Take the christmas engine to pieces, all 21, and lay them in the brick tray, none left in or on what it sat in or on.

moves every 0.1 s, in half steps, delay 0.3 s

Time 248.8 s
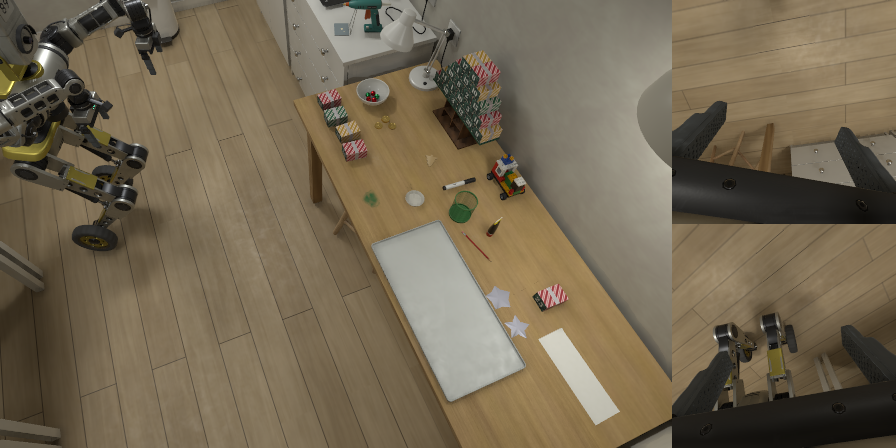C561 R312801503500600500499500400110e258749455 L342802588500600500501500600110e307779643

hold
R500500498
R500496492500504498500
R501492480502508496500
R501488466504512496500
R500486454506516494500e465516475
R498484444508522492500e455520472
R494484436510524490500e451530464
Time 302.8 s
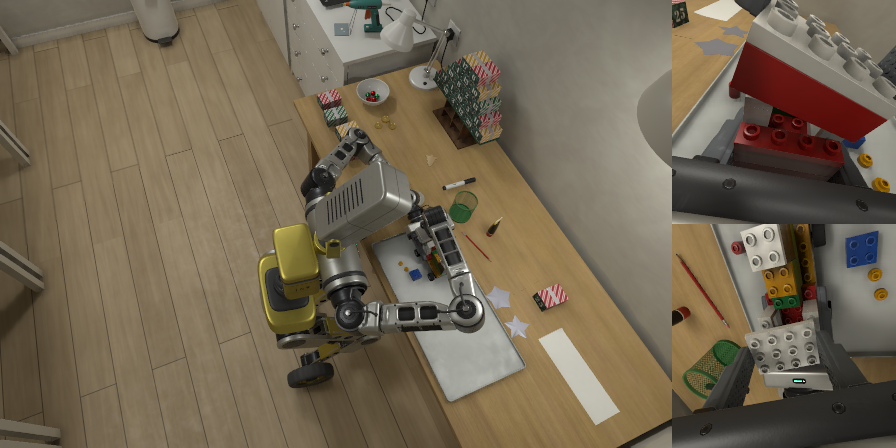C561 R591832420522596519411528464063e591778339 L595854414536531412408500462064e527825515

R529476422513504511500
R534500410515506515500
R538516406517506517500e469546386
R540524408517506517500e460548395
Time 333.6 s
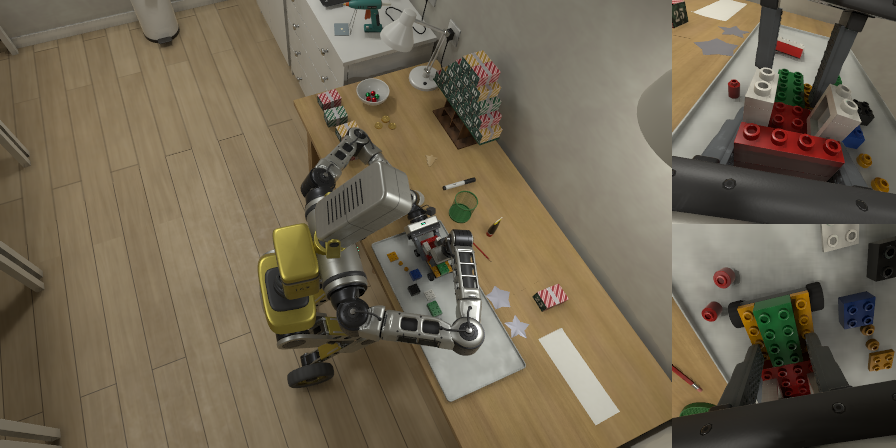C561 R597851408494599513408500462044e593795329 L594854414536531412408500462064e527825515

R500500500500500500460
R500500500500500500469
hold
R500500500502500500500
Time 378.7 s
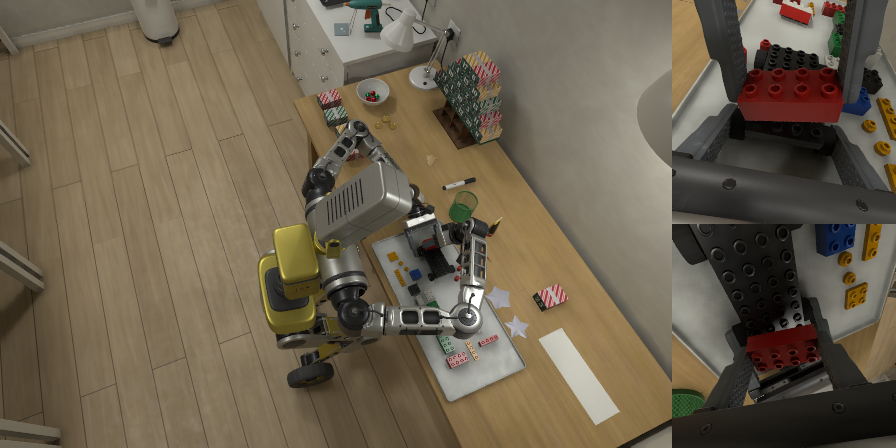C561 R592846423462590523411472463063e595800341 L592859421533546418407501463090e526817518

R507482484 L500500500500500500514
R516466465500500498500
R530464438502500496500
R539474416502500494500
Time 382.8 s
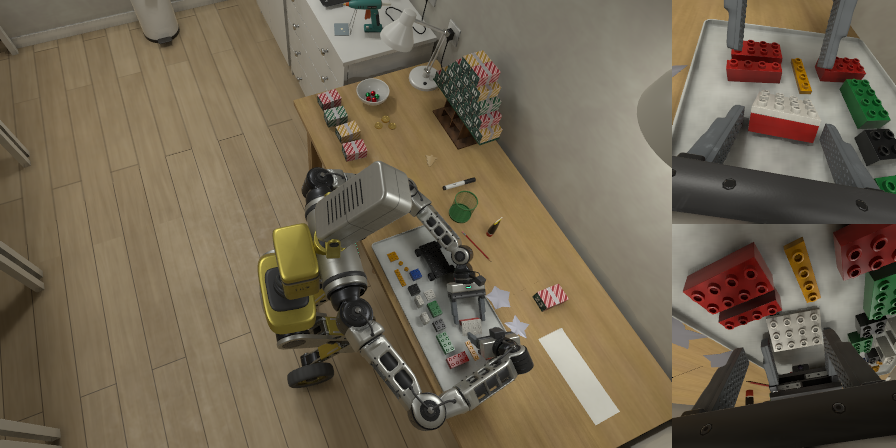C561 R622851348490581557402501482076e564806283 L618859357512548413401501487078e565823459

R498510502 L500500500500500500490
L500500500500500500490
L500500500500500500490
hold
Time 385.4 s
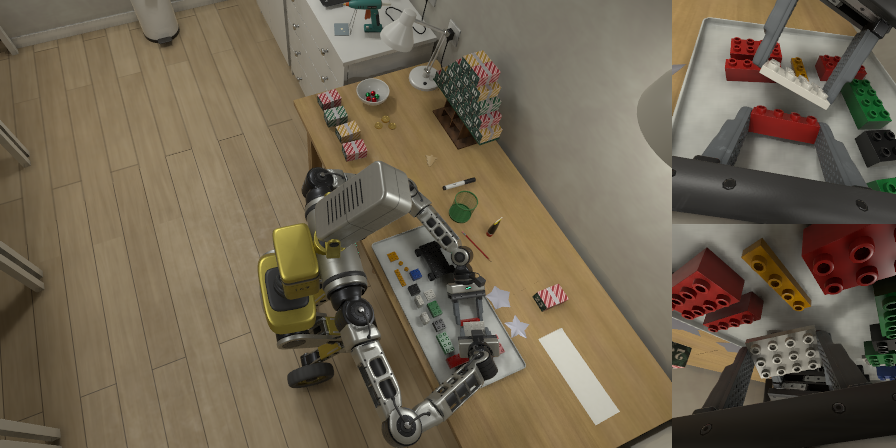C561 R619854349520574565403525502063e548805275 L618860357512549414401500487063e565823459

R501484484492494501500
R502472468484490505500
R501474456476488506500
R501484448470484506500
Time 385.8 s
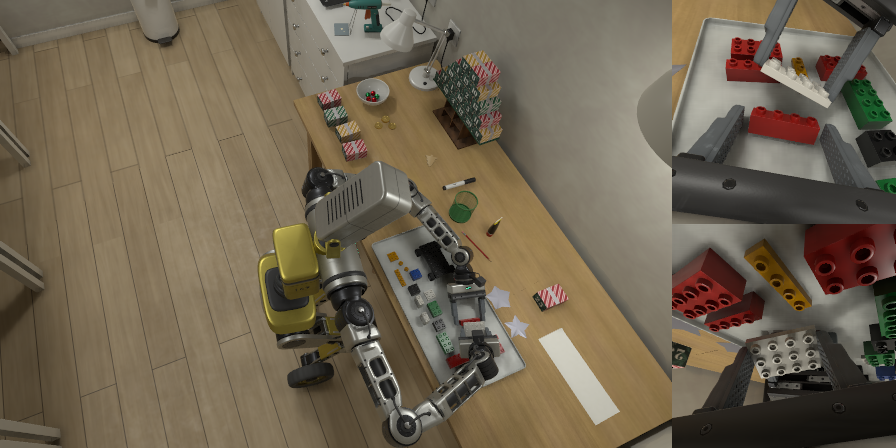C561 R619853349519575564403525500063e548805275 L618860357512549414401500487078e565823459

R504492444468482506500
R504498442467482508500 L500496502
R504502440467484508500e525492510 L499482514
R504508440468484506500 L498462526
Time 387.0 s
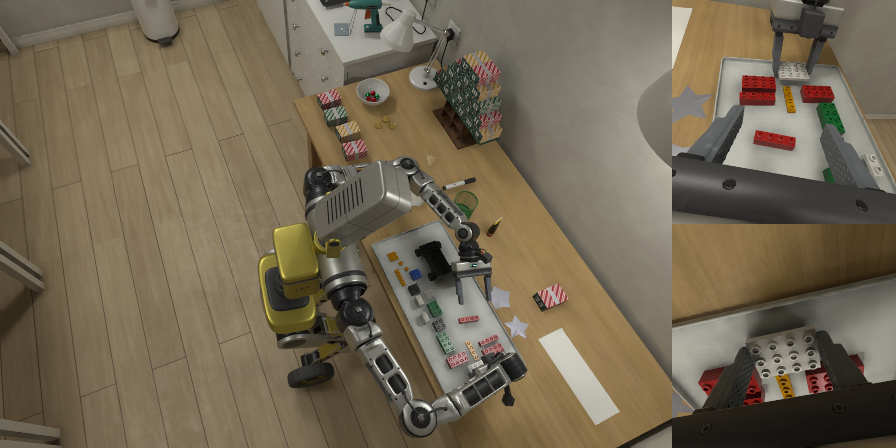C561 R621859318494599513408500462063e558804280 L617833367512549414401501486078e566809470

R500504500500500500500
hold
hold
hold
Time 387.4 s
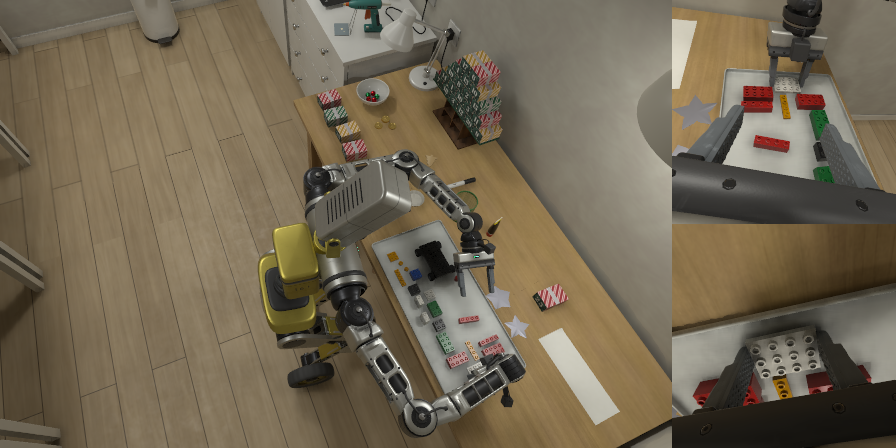C561 R621862318495599513408500462063e559805280 L617826369512549414401501486078e566804473

R500504500500500500514
R500504500500500500508
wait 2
R498490500
R498462498
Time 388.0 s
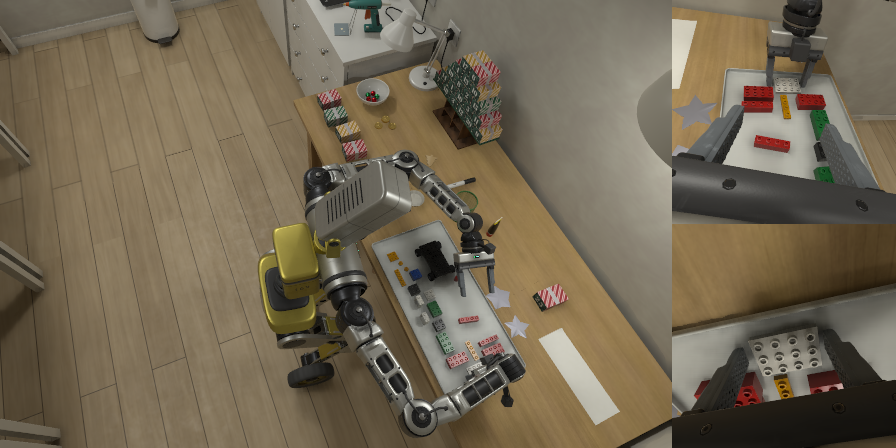C561 R621862318495599513408500462072e559805280 L617826369512549414401500487078e566804473

R504430496
R512408495
R523402489
R537406482e535474522 Le502500500
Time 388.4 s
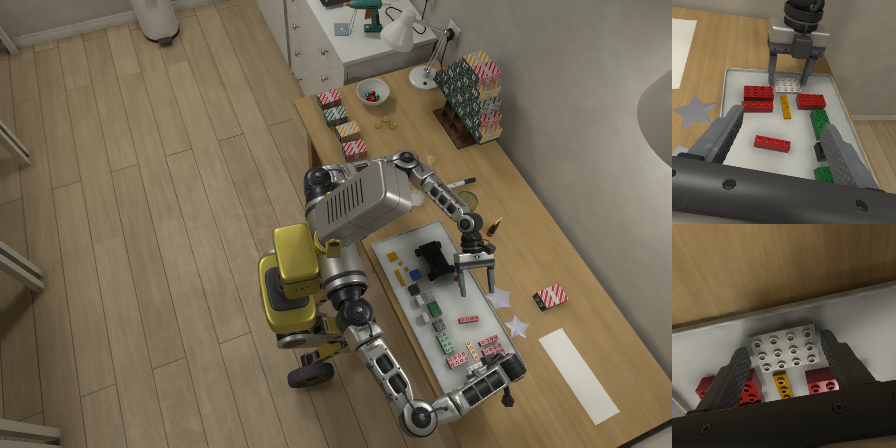C561 R621858318495599513408500462071e558804280 L617826369512549414401500487078e566804473

R535432484e529476522
R516470493 Le500492502
R504496498
hold
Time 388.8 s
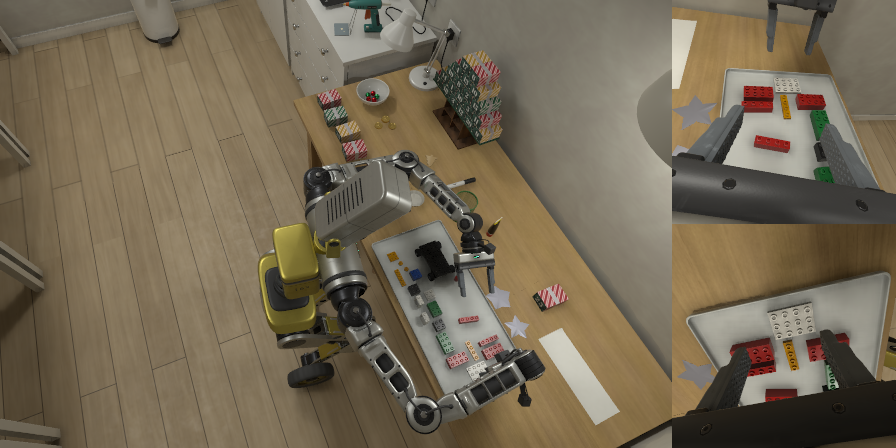C561 R627836315495599513408500462071e565799284 L617826369512549414401500487078e566804473

R500500500
hold
hold
hold
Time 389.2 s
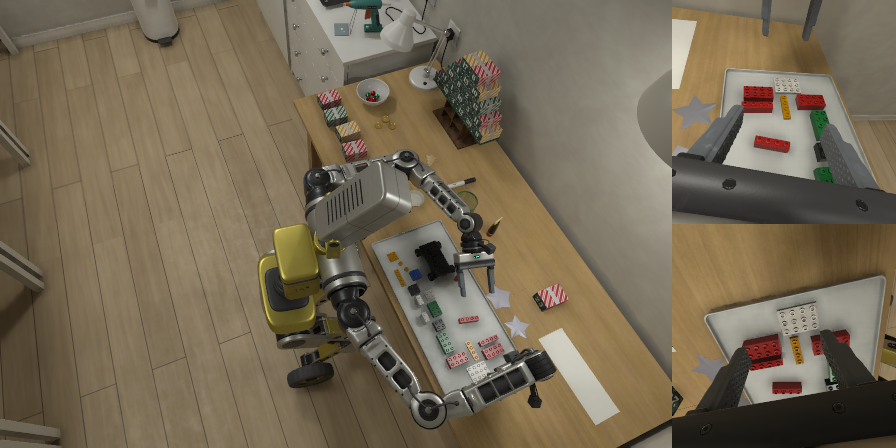C561 R628834314495599513408500462071e565799284 L617826369512549414401500487078e566803473

hold
hold
hold
hold
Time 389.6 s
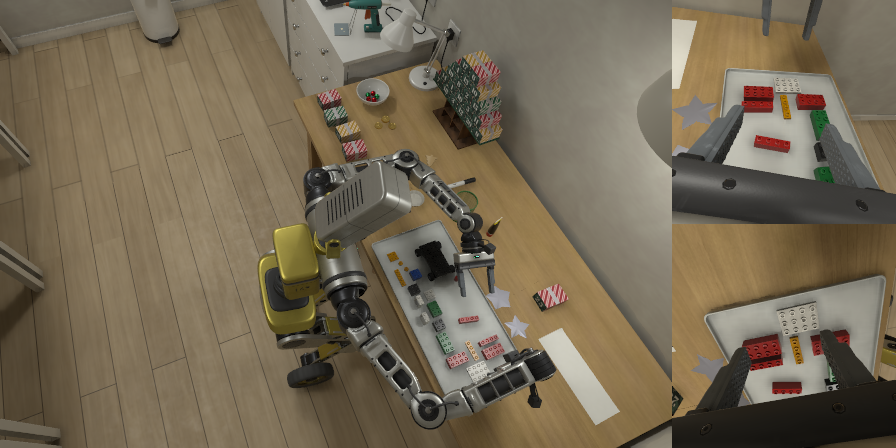C561 R628834314495599513408500462071e565799284 L617826369512549414401500487078e566803473

hold
hold
hold
hold
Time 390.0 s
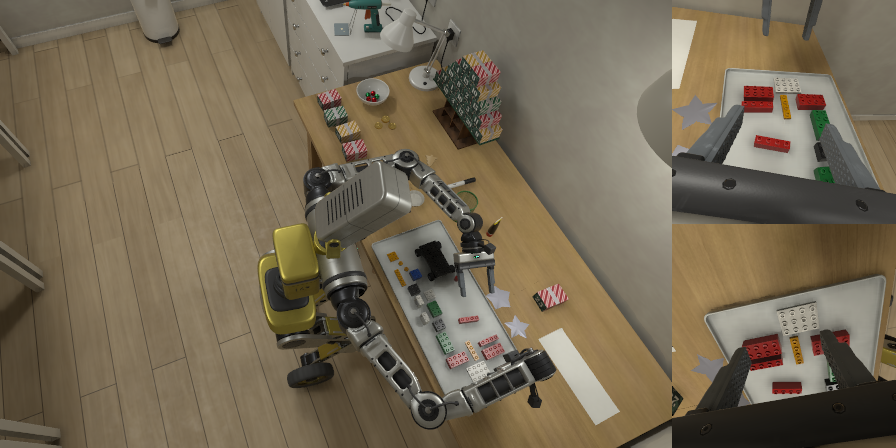C561 R628834314495599513408500462071e565799284 L617826369512549414401500487078e566803473

done
